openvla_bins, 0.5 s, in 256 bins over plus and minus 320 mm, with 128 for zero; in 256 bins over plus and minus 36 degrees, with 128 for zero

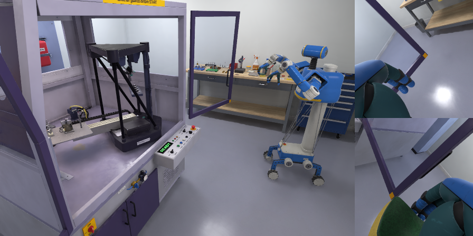R 996 -516 2542, 0 90 43, -97 -9 21, 38, tips 16 18 125, 21 71 126, 4 71 126. L 934 -342 2094, 0 90 43, 52 36 -77, 96, tips 15 9 124, 21 -103 125, 4 -102 125. Base. Camera 1075, -1 -90 -43

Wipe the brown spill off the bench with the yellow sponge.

128 128 127 129 128 128 61 128 128 128 128 128 128 128 128 128 128 129 127 129 128 128 255 128 128 128 128 128 128 128 128 128 139 107 105
